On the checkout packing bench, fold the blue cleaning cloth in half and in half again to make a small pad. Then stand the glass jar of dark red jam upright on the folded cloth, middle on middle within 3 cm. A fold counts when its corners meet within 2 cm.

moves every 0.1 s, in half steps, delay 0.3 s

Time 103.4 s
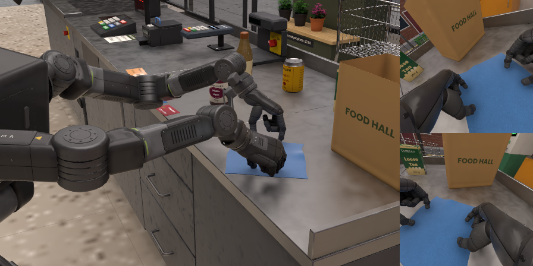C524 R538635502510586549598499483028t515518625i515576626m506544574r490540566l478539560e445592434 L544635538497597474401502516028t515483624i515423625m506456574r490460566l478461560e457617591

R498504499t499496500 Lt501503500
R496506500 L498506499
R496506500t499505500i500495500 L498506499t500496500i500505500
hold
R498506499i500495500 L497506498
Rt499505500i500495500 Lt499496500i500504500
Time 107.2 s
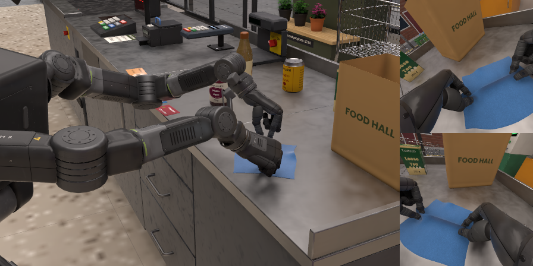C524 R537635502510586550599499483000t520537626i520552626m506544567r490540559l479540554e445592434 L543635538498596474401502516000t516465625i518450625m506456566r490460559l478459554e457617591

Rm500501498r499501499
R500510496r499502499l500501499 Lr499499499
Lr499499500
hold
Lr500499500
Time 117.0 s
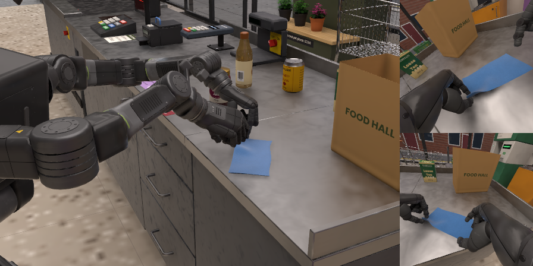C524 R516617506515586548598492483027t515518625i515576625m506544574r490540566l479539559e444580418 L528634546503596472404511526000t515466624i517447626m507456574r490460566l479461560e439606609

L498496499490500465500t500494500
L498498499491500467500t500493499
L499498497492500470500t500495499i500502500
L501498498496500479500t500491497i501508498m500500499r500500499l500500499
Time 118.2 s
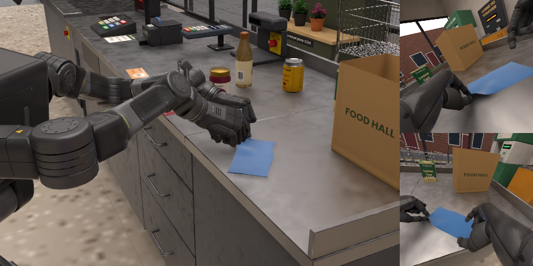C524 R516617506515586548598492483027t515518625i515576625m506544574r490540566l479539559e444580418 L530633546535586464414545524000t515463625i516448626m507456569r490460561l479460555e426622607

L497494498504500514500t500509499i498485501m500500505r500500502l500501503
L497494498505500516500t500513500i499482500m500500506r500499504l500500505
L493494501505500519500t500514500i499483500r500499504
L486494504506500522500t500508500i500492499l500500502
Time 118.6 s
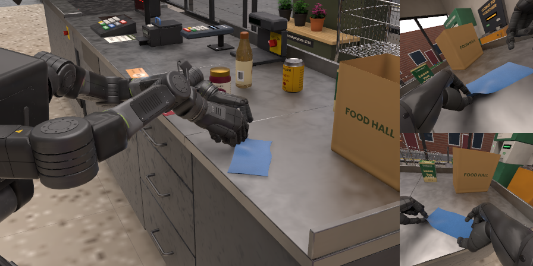C524 R516617506515586548598492483027t515518625i515576625m506544574r490540566l479539559e444580418 L528633546531588464412541524000t515464624i516446625m507456570r490461562l479461556e427620608

L479494504508500523500
L475492504508500523500
L475486504508500523500
L476478505507500525500
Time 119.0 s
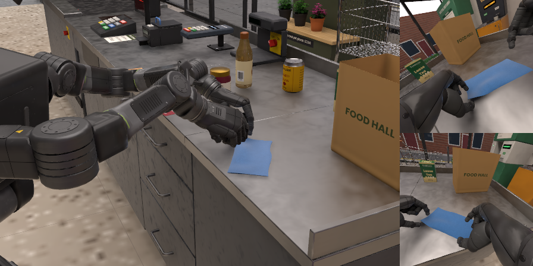C524 R516617506515586548598492483027t515518625i515576625m506544574r490540566l479539559e444580418 L525633547517593468407526525018t515476624i515430625m507456574r490460566l478461560e430613610

L484464505506500522500t500505500i500494500
L493448501506500517500t500511500i500489500
L506440497504502514500t500516500i500484500
L518442492503502511500t500513500
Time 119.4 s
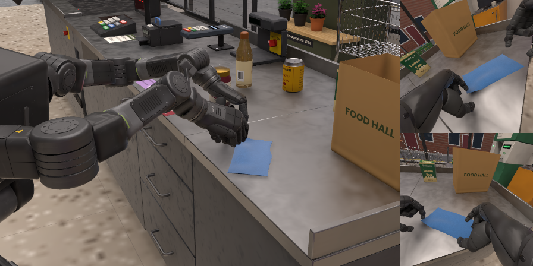C524 R516617506515586548598492483027t515518625i515576625m506544574r490540566l479539559e444580418 L521629548502596472404509526020t515477624i515429625m507456574r490460566l478461559e434604612

L519456495502500508500
L511474497
hold
hold
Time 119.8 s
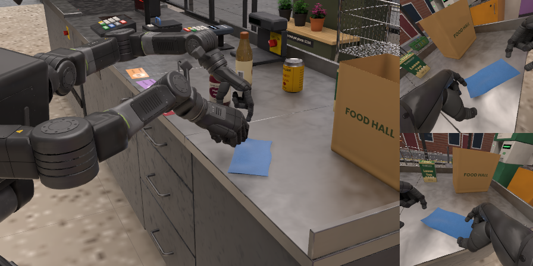C524 R516617506515586548598492483027t515518625i515576625m506544574r490540566l479539559e444580418 L523618548493597475404500527043t515493624i515413625m507456574r490460566l478461559e439577612

hold
R491494483 L497498494502492501500
R483490465499500502500 L498498487503482502500
R475486447498498503500 L501496482506472501500
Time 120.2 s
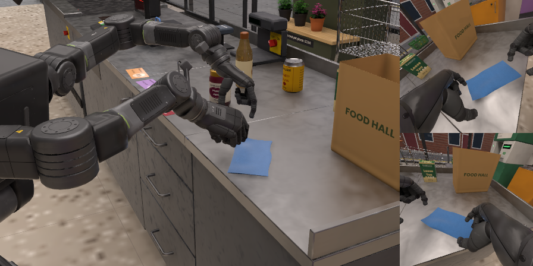C524 R516617506515586548598492483027t515518625i515576625m506544574r490540566l479539559e444580418 L524618548493596474404500526044t515494624i515413625m507456574r490460566l478461559e439574611

R469484437497498505500 L503496479506464501500
R467486433497498505500 L504498477505462503500
R465486432495496504500 L502498476505462503500
R467486433495496504500 L504498477505462503500
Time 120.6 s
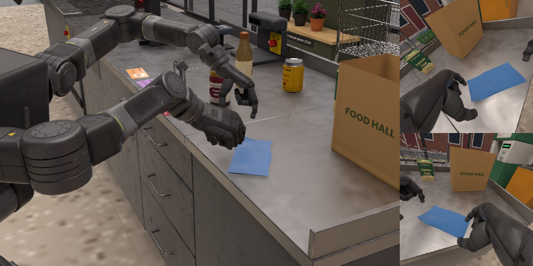C524 R512615496513587547599494484027t515518625i515576625m506544574r490540566l479539559e441579408 L525618545496597477400498509044t515494624i515413625m507456574r490460566l478461559e441564608

R467484433497496505500 L504498477506462501500
R465484432 L504498477507460504500
R466484430497498505500 L504498477507460504500
R466484430495498504500 L504498477505460503500
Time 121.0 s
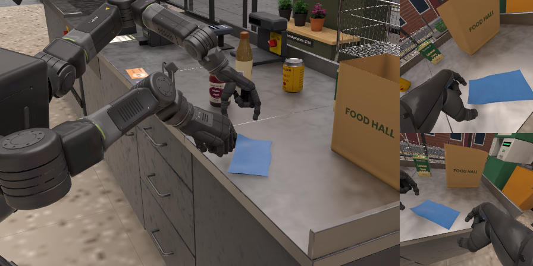C524 R506613482510589545599496486027t515518625i515576625m506544574r490540566l479539559e436576395 L526618540499598480402496482044t515494624i515413625m507456574r490460566l478461559e446551599

R468484434495496504500 L504498477506462501500
R473486446 L504498477508462502500
R479490460498498503500 L504498477507462504500
R487494479 L504500477505462503500e538492441
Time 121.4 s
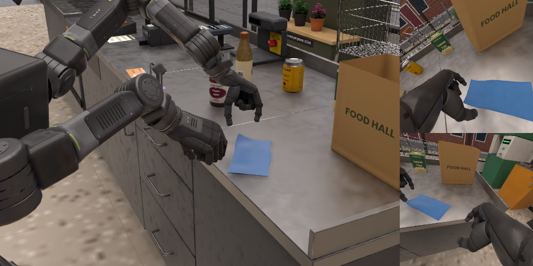C524 R499610468507590543599498488027t515518625i515576625m506544574r490540566l479539559e428575384 L527619536502599484411495455044t515494624i515413625m507456574r490460566l478461559e453541587

L504502477505462503500e539506451
L503504479507462504500e541514452
L504504477507462504500e540516449
L504506477507462504500e540522449
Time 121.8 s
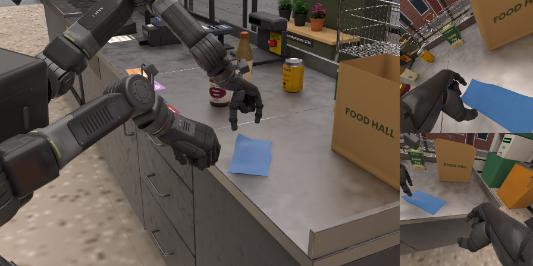C524 R497609463505591542599500489027t515518625i515576625m506544574r490540566l479539559e425574380 L529619531503599490426495433044t515494624i515413625m507456574r490460566l478461559e461538575

L505510475506462501500e541530452
L506516478506462501500e542536450
L505524480505462503500e540538449
L504536481505466503500e538544453
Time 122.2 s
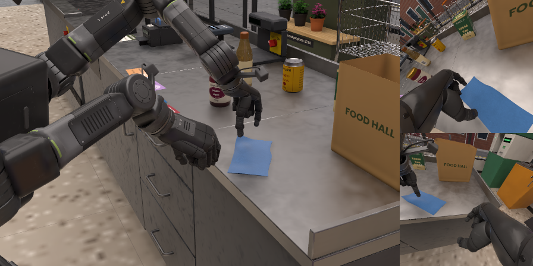C524 R497609463505591542599500489027t515518625i515576625m506544574r490540566l479539559e425574380 L530621527503600495447497415044t515494624i515413625m507456574r490460566l478461559e469542565

L504544481505470503500e535550458
L503540486503476502500e528548470
L502528492503484502500e521542482
L499512497502492501500e511524492
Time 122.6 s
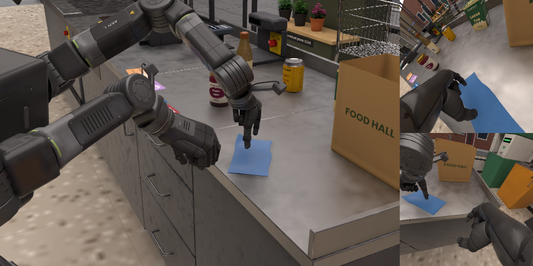C524 R497609463505591542599500489027t515518625i515576625m506544574r490540566l479539559e425574380 L531628523501600500470500405044t515494624i515413625m507456574r490460566l478461559e476551556

Le506514497
hold
hold
hold
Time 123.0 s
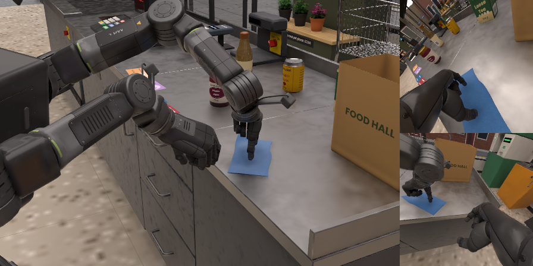C524 R497609463505591542599500489027t515518625i515576625m506544574r490540566l479539559e425574380 L532632522500600501478501403044t515494624i515413625m507456574r490460566l478461559e479556554

hold
L497498498
L496502495
L496506495
L497510496
L498510499
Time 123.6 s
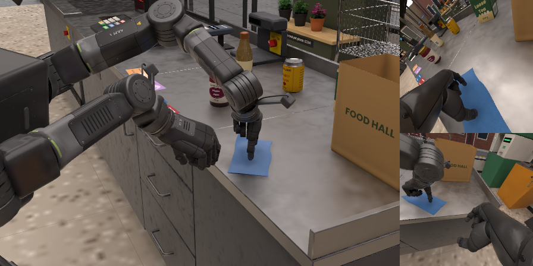C524 R497609463505591542599500489027t515518625i515576625m506544574r490540566l479539559e425574380 L532633522500600501477501403044t515494624i515413625m507456574r490460566l478461559e479557554

L497512501
L496510500
L496512500
L497510501
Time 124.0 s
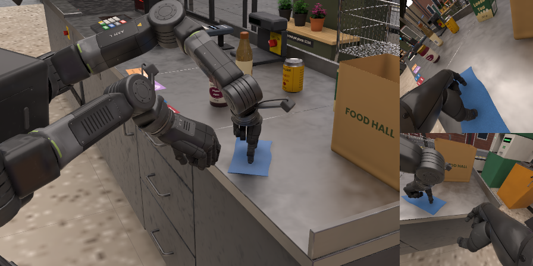C524 R497609463505591542599500489027t515518625i515576625m506544574r490540566l479539559e425574380 L532635522500600501477501403044t515494624i515413625m507456574r490460566l478461559e480558553

L497508501i499500500
hold
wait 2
Lt501500500
L496506500500500500500i500500501
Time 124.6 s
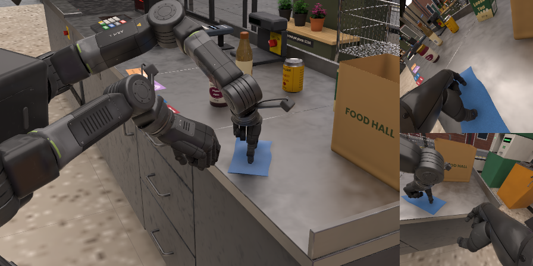C524 R497609463505591542599500489027t515518625i515576625m506544574r490540566l479539559e425574380 L532635522501600500477500403044t515494624i515412625m507456574r490460566l478461559e480558553

hold
L497508501499500502500
L497508501499500502500
Lt501496500i501502500
Lt501492500i501506500m500500498r500500498l501499498
Lt501487500i501511500m500500497r500500497
Li501510500l501500497
Lt500493500i500507500m500500497r500500497l500500497
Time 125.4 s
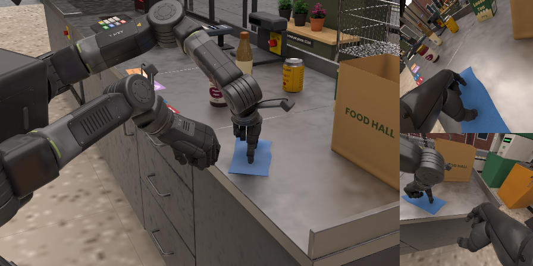C524 R497609463505591542599500489027t515518625i515576625m506544574r490540566l479539559e425574380 L532635521501600500477501403044t515493624i515413626m507456574r490460566l478461559e480558553

Lt500496500i500505500m500500497r500500497
Lt500498500m500500497l500500498
Lt500499500i501503500r499499498l500499499
Li501503500r499499500
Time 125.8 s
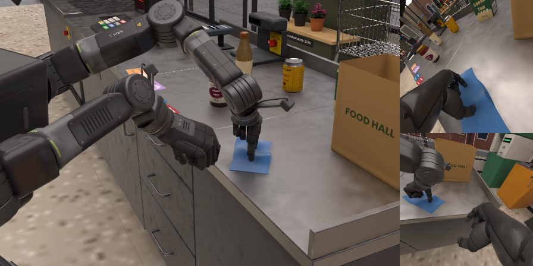C524 R497609463505591542599500489027t515518625i515576625m506544574r490540566l479539559e425574380 L532635522501600500477500403032t515484624i515418626m507456570r490460562l479461556e480558553

Lm500500501r500500501l500500501
Lt500495500i501507500m500500502r500500502l500501502
Lt500489499i501513499m500500501r500500501l500500501
Lt501483497i502519497m500500498r500499498l500499498
Lt501483497i501518497m500500497l501499498
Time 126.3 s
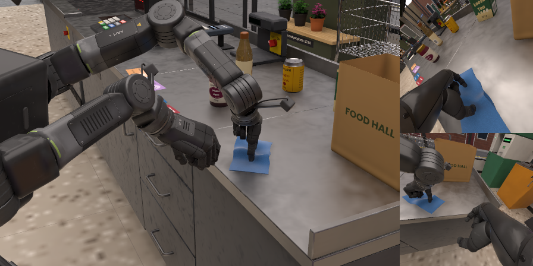C524 R497609463505591542599500489027t515518625i515576625m506544574r490540566l479539559e425574380 L532635522501600500478500403032t515484624i515418626m507456569r490459561l478460556e480558554

L496506500t501485497i501515497m500500497r500500497l501499498
L496506500500500500500t501489498i501510498m500500497r500499497l500499498
Lt501491498i501508498m500500497
L497506501t501492498i501508498r500499498l500499498
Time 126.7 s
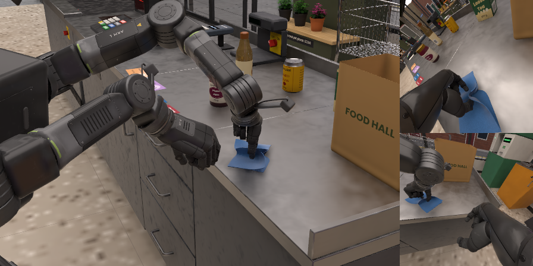C524 R497609463505591542599500489027t515518625i515576625m506544574r490540566l479539559e425574380 L532635522500600500477500403006t516468622i516437623m507456567r490459560l479459554e480558554

Lt501492498m500499498r500499498
L497506501t501492498i501507499
L497508501t501492498i501507499l500500499
Lt501492498i501507498
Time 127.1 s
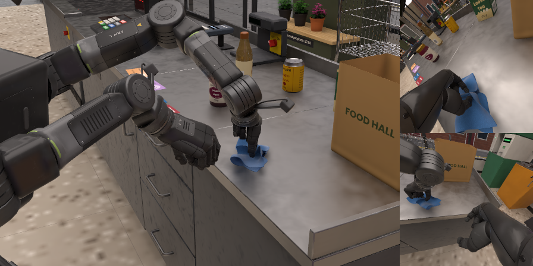C524 R497609463505591542599500489027t515518625i515576625m506544574r490540566l479539559e425574380 L532635522501600500478500403000t515463621i516441622m507456564r490458557l478458552e480558554

Lt501492498i501508498
Li501508498
Lt501492498
Lt501491498i501509498
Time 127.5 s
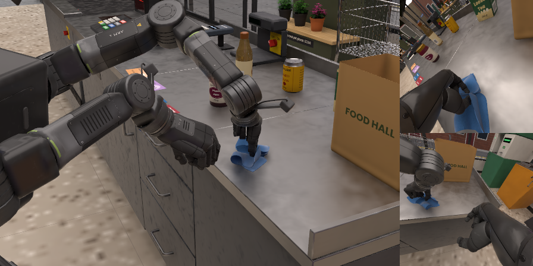C524 R497609463505591542599500489027t515518625i515576625m506544574r490540566l479539559e425574380 L532635522501600500478501403000t515461622i516443623m507455563r490457556l478458551e480558553

hold
Lt502490497i502510497
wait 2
Lt501496499i500504499m500500502r500501502l500501501
Lt500509501i499493501m500500505r500501503l501502505
Lt500518502i498485502m500503508r500502508l501503506
Lt500520502i498483502m499501509r500501505l501502507
Lt500520502i498482502
Lt500515501i499485501r500500502
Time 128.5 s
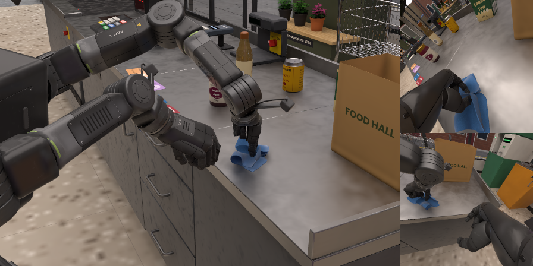C524 R497609463505591542599500489027t515518625i515576625m506544574r490540566l479539559e425574380 L532635522501600500478501403000t515463622i516442623m507455566r490458558l478460553e480558553

Lt500512500i499488501m500500502l500500501
Lm500500501r500500502l500500501
L496508503t501500501i500496501r500501502
L496506503t501488500i501506500m500500499r500500501l500500499
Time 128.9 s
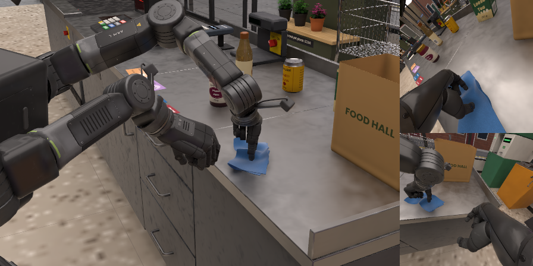C524 R496609463505591542599500489027t515518625i515576625m506544574r490540566l479539559e425574380 L532635521501600500478500403025t515481624i515426625m506456573r490459563l479461559e480558553

L496504503t501479498i501514498m500500497r500500497l501500497
Lt501477496i502518497
Lt501483496m500500497l501499497
Lt501494499i501506499m500500497r500500497l501499497
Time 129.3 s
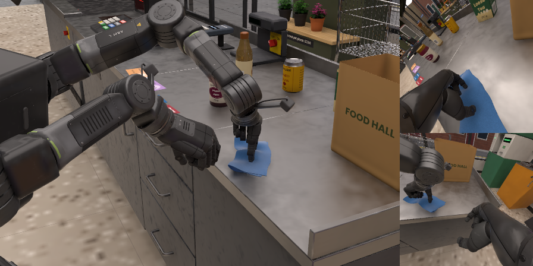C524 R497609463505591542599500489027t515518625i515576625m506544574r490540566l479539559e425574380 L532635521501600500478501403025t515481624i515425625m506457574r490460565l479461559e480558553

Lt500500501i500500501m500500497
Lt499504502i499497501m500500497r499500497l500500498
Lm500500497r499499498l500500498
L496504500i499497501m500499498l499499499
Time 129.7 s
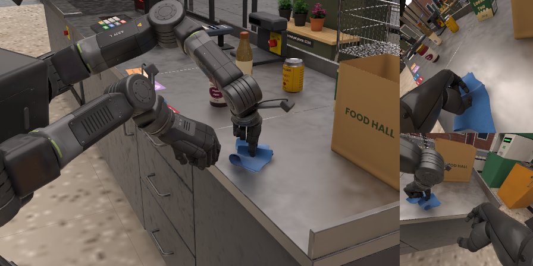C524 R497609463505591542599500489027t515518625i515576625m506544574r490540566l479539559e425574380 L532635522501600500478500403000t516463621i517439623m506457570r491459561l479460555e480558554

Lt500503501i499497501m500499500r500499501l500499501
L497504501i499496501m500500502r500500502l500500502
Lt500503501m500500503r500500503l501501503
Lt500503501m500500503r500501503
Lt500503501i500497501m500500503l500501502
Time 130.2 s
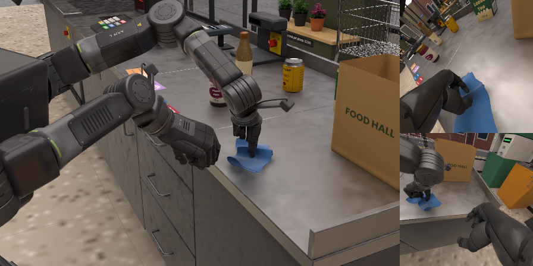C524 R497609463505591542599500489027t515518625i515576625m506544574r490540566l479539559e425574380 L532635522501600500477500403004t515465623i516438624m506456567r490459559l478459554e480558554

L498500499t500503501m500500503r500500502
L497502501l500500501
Ll501500501
Li499498501m500500501r500500501
L496502500
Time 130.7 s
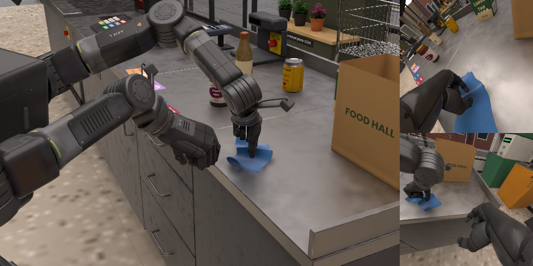C524 R497609463505591542599500489027t515518625i515576625m506544574r490540566l479539559e425574380 L532635522501600500478500403006t515467624i516435624m506457571r490459563l478461557e480558554

Ll500500501
L496500500m500500501
L497498501
L497496501
L497492501
hold
L498492499t500508500i500496500m500500502r500500502l500500501
Lt500511500i500494500
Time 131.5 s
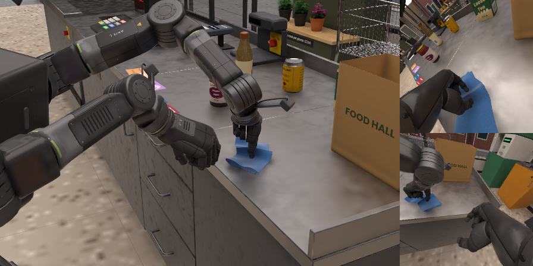C524 R497609463505591542599500489027t515518625i515576625m506544574r490540566l479539559e425574380 L532634522500600500477500403008t515469624i515434625m506457573r490459564l479461559e479557554

hold
L497498498
Lt500496500i500503500
L498496499i500505500
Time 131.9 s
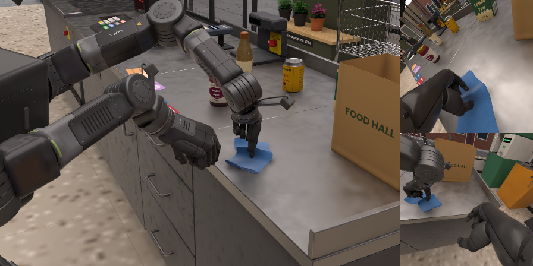C524 R497609463505591542599500489027t515518625i515576625m506544574r490540566l479539559e425574380 L532634522500600500477500403019t515476624i515429625m507457574r490459566l478461559e479557554

L498494499
L498494499t500496500i500505500
Lt500497500i500505500
L498496499t500497500i500505500
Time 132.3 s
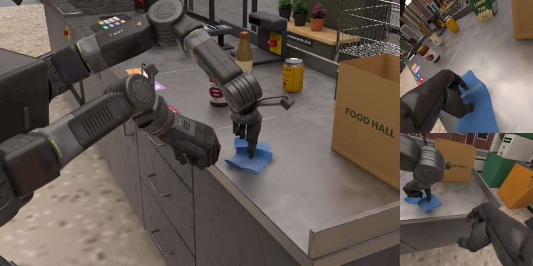C524 R497609463505591542599500489027t515518625i515576625m506544574r490540566l479539559e425574380 L532634522500600500477500403016t515475624i515431625m507457575r490459566l478461559e479557554

Lt500497500i500505500
Lt500497500i500505500
Lt500497500i501505500
Lt500496500i501505500
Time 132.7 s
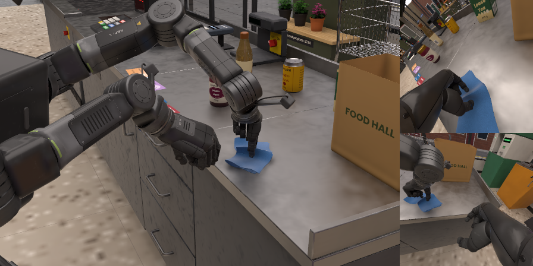C524 R497609463505591542599500489027t515518625i515576625m506544574r490540566l479539559e425574380 L532633522500600500477500403010t515472624i515436625m507457575r490459566l478461559e479557554

Li501505500
Lt499496500i500505500
Lt499496500i500505500
Lt500496500i501506499
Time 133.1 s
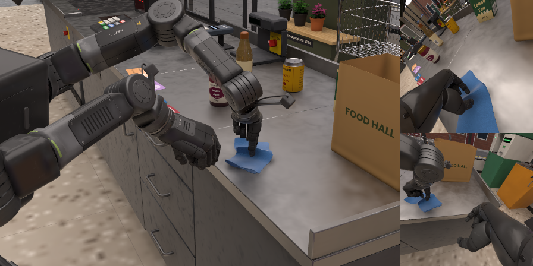C524 R497609463505591542599500489027t515518625i515576625m506544574r490540566l479539559e425574380 L532633522500600500477500403003t515468624i516442626m507457575r490459566l478461559e479557554

Lt500495500i501506499
Lt500495500i501506499
Lt500494500
Lt500493499i500503499
